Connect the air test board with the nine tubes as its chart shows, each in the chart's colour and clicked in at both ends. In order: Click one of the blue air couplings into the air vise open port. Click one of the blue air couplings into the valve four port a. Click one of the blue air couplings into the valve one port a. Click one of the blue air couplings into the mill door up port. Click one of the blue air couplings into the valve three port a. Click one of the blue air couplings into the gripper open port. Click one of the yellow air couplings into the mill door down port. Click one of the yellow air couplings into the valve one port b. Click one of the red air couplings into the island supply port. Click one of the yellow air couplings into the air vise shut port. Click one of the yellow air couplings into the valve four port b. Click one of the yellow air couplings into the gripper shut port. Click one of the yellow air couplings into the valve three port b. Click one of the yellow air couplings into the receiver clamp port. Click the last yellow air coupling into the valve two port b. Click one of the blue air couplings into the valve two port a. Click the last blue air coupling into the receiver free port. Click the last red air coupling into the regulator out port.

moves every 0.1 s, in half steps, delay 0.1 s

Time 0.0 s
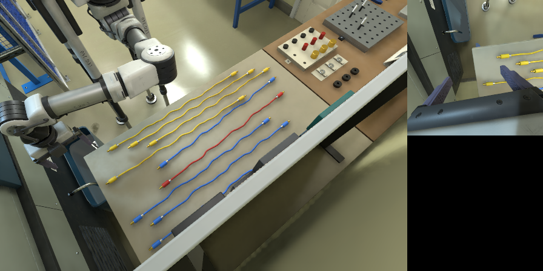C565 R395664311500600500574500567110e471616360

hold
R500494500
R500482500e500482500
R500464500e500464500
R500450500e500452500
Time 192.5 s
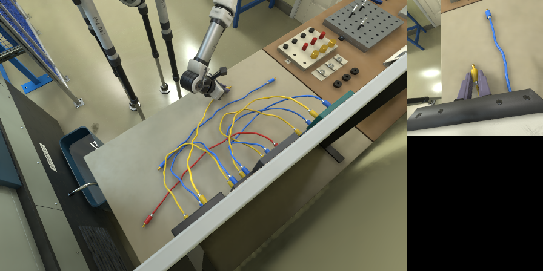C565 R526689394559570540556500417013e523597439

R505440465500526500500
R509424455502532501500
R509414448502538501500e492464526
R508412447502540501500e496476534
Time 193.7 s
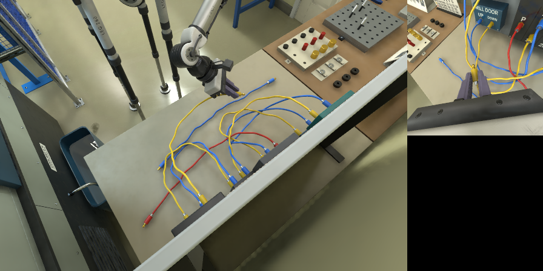C565 R530653359570571493487503401013e522588445

R509486399501540498500
R509484399500540500500
R508486398500540500500
R506486397500540500500
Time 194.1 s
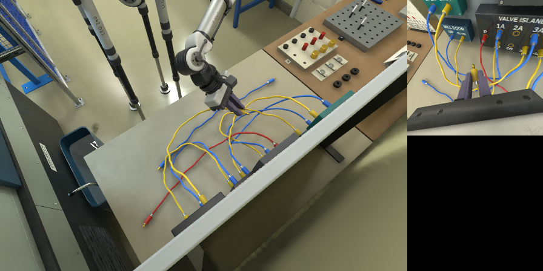C565 R532649339566571474460504408013e522592438

R506490400498540499500
R507498405498538499500
R510522422500536500500
R512548440500532500500
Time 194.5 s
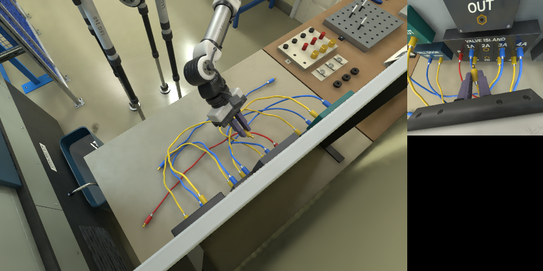C565 R534647319557571458437505423013e521595431

R513570460500526500500
R513578475500520500500
R513574485500514500500
R511564488500510500500e502530497
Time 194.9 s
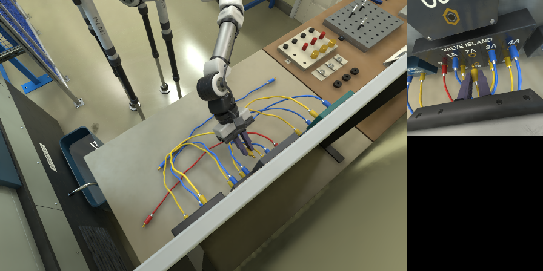C565 R536659309548571448423505436013e522604428

R509552491500506500500
R507538493
R505522496
R501508498
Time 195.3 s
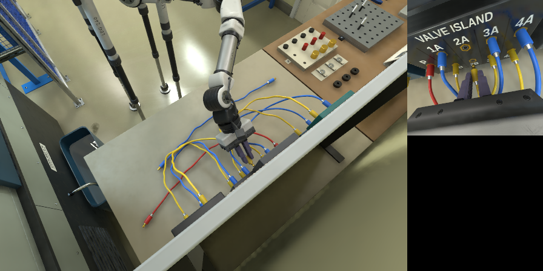C565 R538670307545571446420505440013e522610427

hold
hold
hold
hold
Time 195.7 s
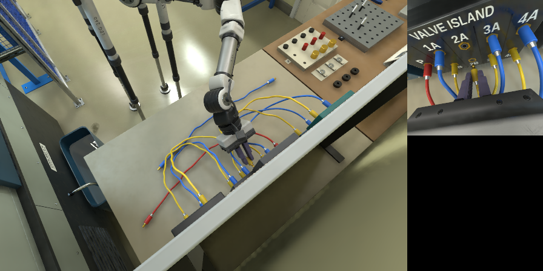C565 R538671307545571446420505440013e522610426

hold
R502500497
R505500493
R507500490
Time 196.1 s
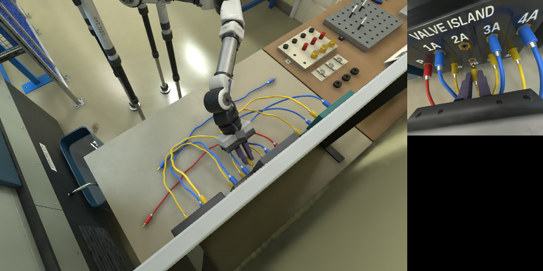C565 R539671307545571446420505440013e522610426

R507500490
R506500492
R506500492
R507500493
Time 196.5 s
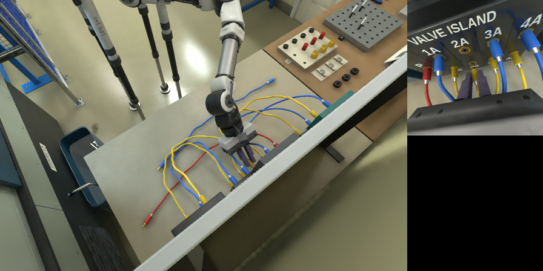C565 R540671305545571446420505440013e521611425

R506500492
R506500492
R507500490
R508500489
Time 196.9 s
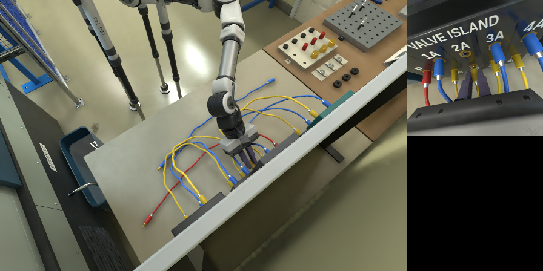C565 R541671303545571446420505440013e521611423

R508500489
R508500489
R510500485
R513500482
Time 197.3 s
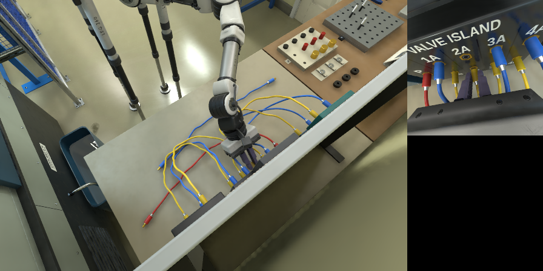C565 R542671302545572447420505440013e520612422

R513500482497502498500
R510500485
hold
R508500489
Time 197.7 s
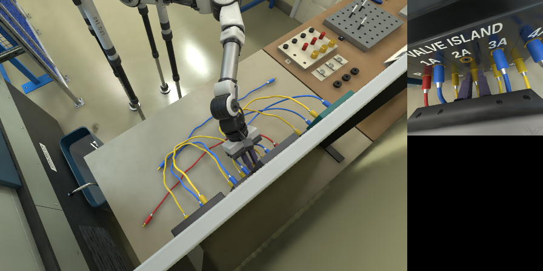C565 R543671301545572447420506440013e520612421

R504498491
R503498492
R501498496
hold
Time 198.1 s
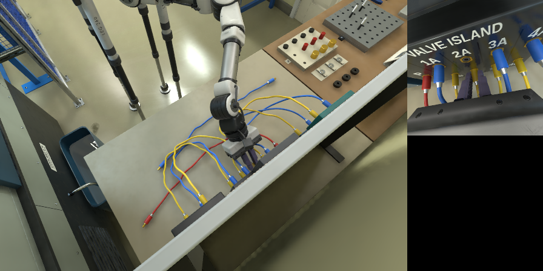C565 R543671301545571446420506440013e520612421

R501498496
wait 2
R498498499
R496498499
hold
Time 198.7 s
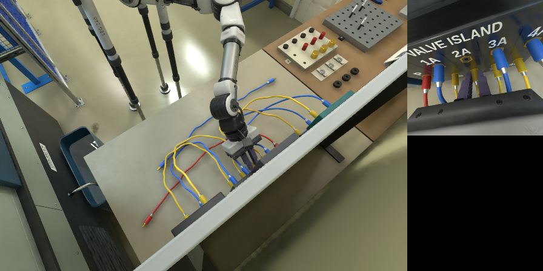C565 R543671301545571446420506440013e520612422

hold
R497498500499500502515
R497498500499500502510
hold
R497498500
hold
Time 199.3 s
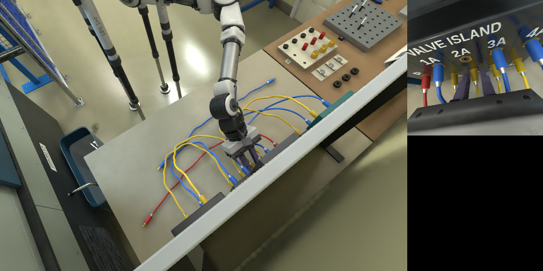C565 R542671301545571445420505440028e521612422

hold
hold
hold
R490494515
R481486528
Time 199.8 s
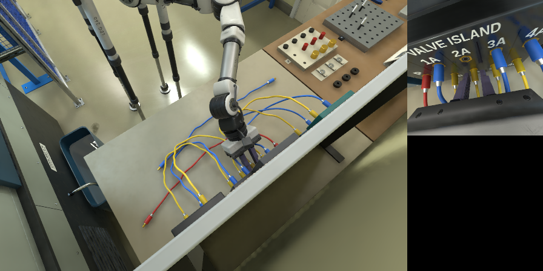C565 R542671302545571445420505440023e521612422

R479468530
R481454523
R482440519500496500500e500454514
R481430521500492500506
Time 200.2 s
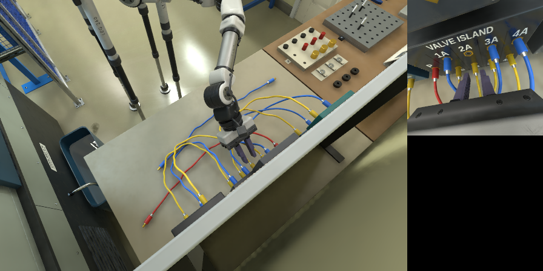C565 R538664307545571445420505440023e522608427

R483418527500486500500
R490424542502480501500
R511448568500470500500
R531478595499464502500
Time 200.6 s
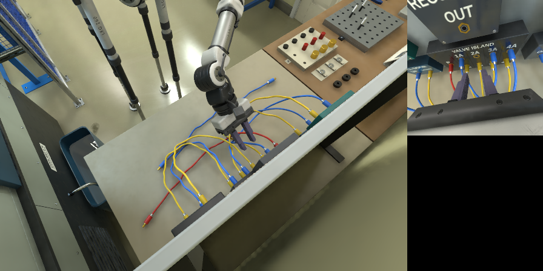C565 R535648314551571451427505431029e521598431

R543498613499460502500
R544506619499458502500
R543510620500458500500
R546510620500458500500e501484564
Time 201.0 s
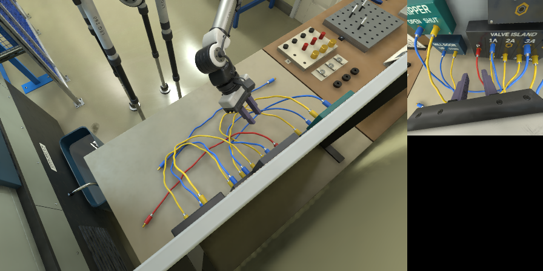C565 R543648337562570466449503414029e523593443

R548512624500458500500
R548512624499458502500
R546514622499460502500
R544514619500460500500
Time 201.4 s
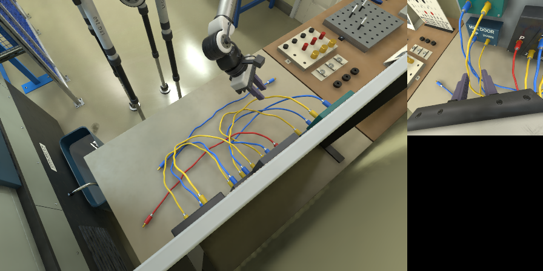C565 R553650362569570484476502403029e523591457

R544514616500458500500
R544514616500458500500
R539520612499458502500
R531532602499458502500
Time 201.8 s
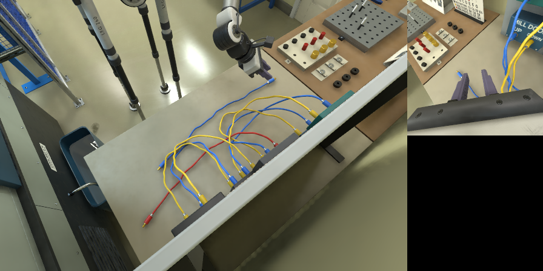C565 R561653386571570504505501400029e522592470

R521558575500458500500
R511586547500460500500e515542479
R507602525500466500500
R508602513500472500500
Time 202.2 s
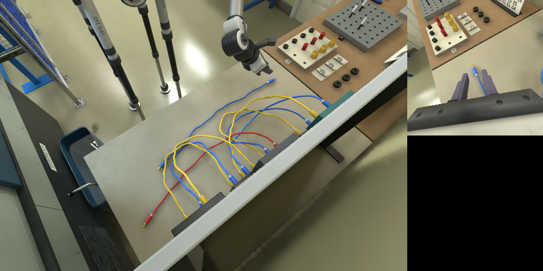C565 R565666400566571523533500406029e523597474

R512582511500484500500
R514556508
R509526504
hold
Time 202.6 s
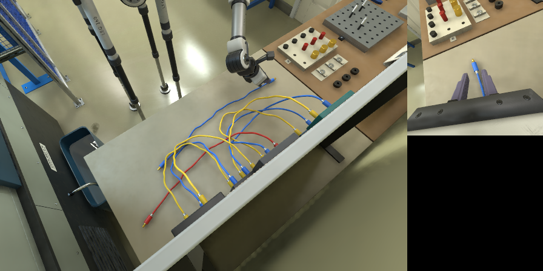C565 R568681402564571530542500409029e526607469

R501500498
hold
R503500502
R514506508
R527514514
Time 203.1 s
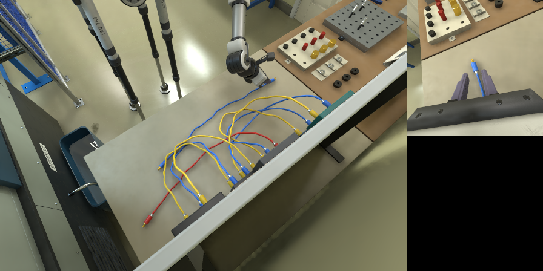C565 R568681402564571530542500409029e526608469

R533524516500502500500
R530528516
R522530513
R516528509
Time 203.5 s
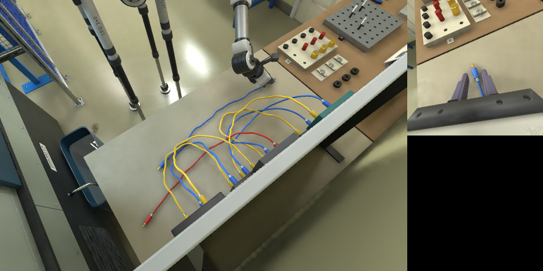C565 R574686405564571529541500409029e526610471

R509520504
R503508502
hold
R500498500500502500470
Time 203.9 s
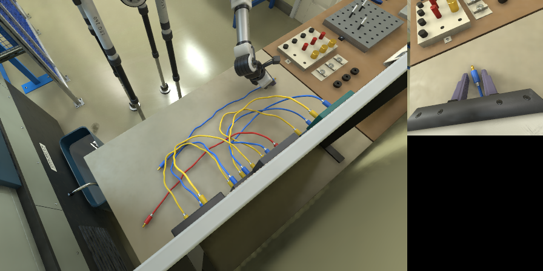C565 R576690406564571529541500409029e526612471

R500500500
hold
hold
hold
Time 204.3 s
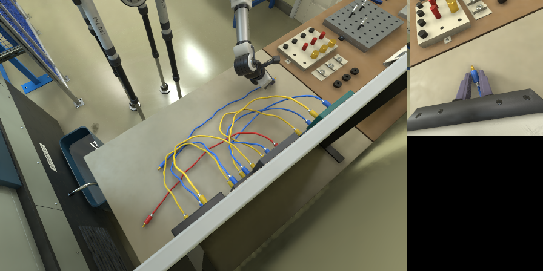C565 R576690406564571529540500408014e526612471

hold
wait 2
R488480496
R474460492
R454436485
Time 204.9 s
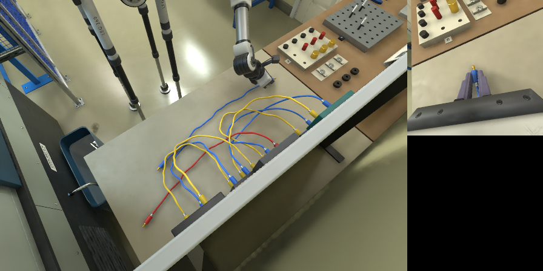C565 R575687405564571528540500408013e526612471

R436426480500502500500
R416428473500506500500
R405440468500510500500
R396456464500512500500
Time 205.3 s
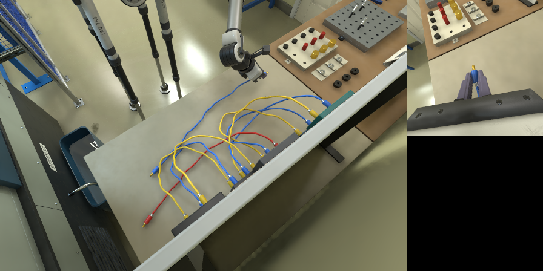C565 R561673401566571526537500407013e525604472

R390468462500514500500e499472463
R388476458502516501500e496452446
R392478452502518501500e496454436
R408476436500524500500
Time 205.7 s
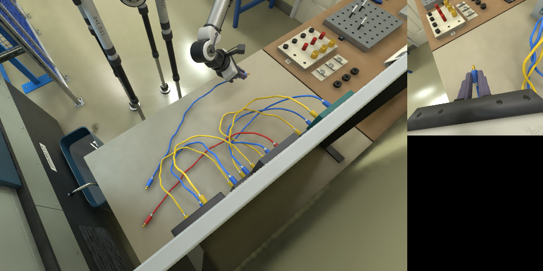C565 R539666393568571519527500404013e524597465

R431474418500532500500
R463472406500538500500
R491472401500540500500
R508472398500542500500e500504476
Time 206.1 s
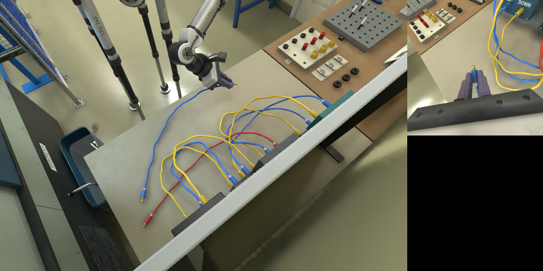C565 R527661376571570504505500400013e524592452

R512470396499542502500
R513472394499542502500
R514470393498544499500
R514472395498544499500
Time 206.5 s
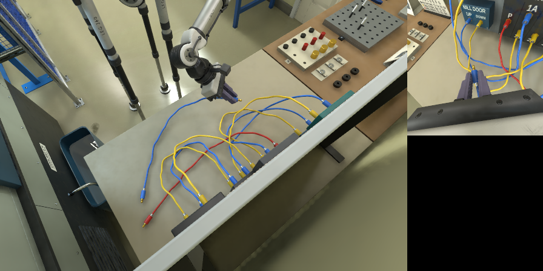C565 R529655355568571483476500403013e523592447

R516472399498542499500
R516470399500542500500
R513470397500542500500
R513472397497542500500
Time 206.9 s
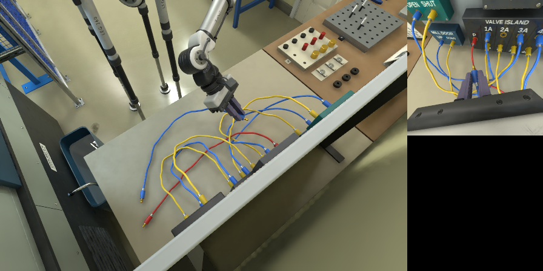C565 R532649334561571464448501414013e522592441

R511482400497542500500
R516512411498540499500
R519542423498536499500
R522556444500526500500
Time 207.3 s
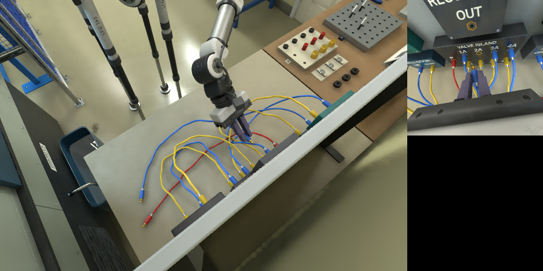C565 R534649315548571448427501432013e522596434

R521550463500516500500e501532484
R519530477e499518487
R518514481e498510486
R511504488499502502500
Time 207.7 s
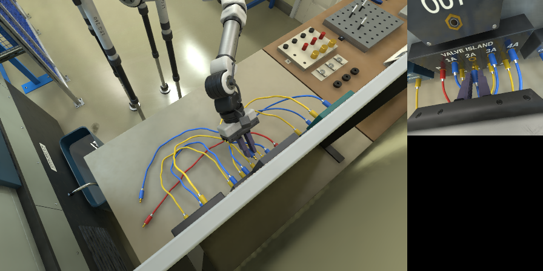C565 R538657307543571444420500440013e522603430

hold
R500500500500500500500
hold
hold
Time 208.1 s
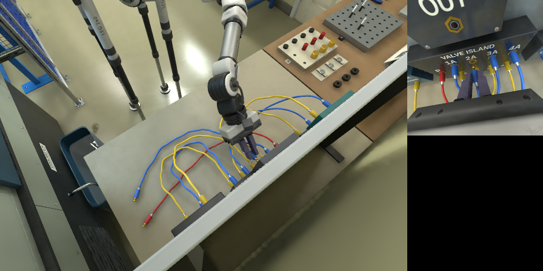C565 R539657306542571443420500440013e522604429

hold
hold
R502500497
R506500492
R507502490
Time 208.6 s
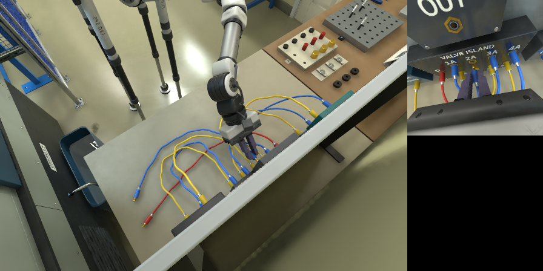C565 R539657306542571443420500440013e522604428

R507504490
R506504492
R506502492
R506500492
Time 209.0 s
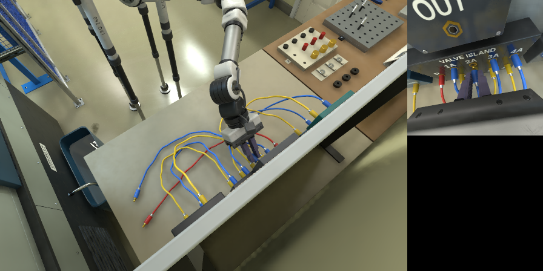C565 R540658304542571443420500440013e522605427

R506500492
R507498490
R508498489
R509500487
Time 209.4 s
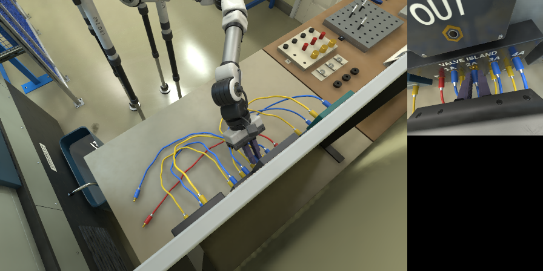C565 R542658303542571444420500440013e521605425

R508500489
R509500487
R511500484
R511500484
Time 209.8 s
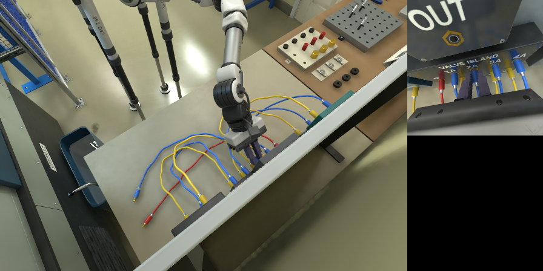C565 R543658301542572444420500440013e521606424

R509500484
R510500482
R509500484
R509500487
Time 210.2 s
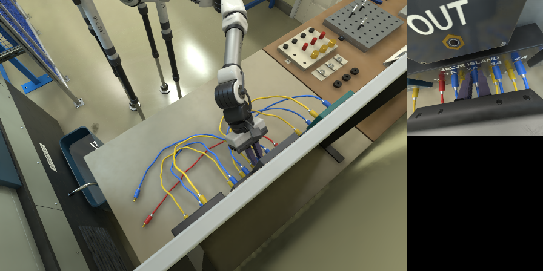C565 R543658301542572445420501440013e520606423

R507500490
R503500492
R502500494
hold
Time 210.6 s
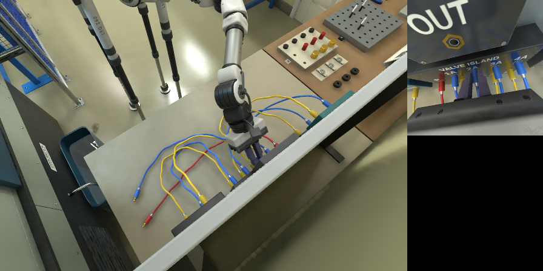C565 R543658301542572444420500440013e520606423

hold
R500500497
R497500500
R496500502
hold
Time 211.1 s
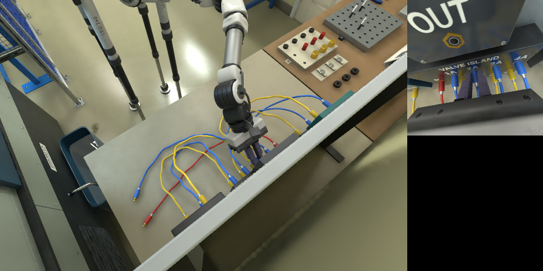C565 R543658301542571444420500440013e521606424

hold
R500498500500500500500
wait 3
R499500502500500500515
R499500502500500500510
hold
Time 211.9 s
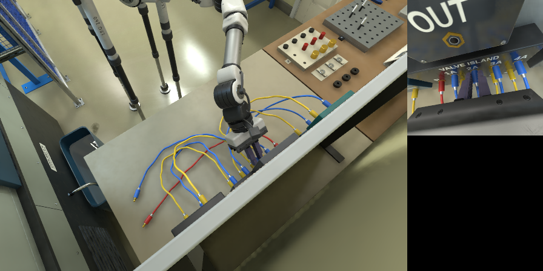C565 R543658301542571443420500440013e521606424

hold
hold
hold
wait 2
R488482514
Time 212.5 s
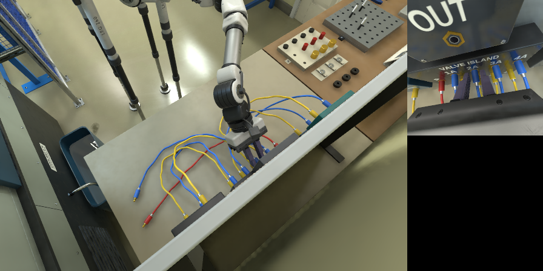C565 R543658301542571443420500440023e521606424

R475466532500502500506
R457458555500506500500
R440466568500510500500
R415482555500512500500
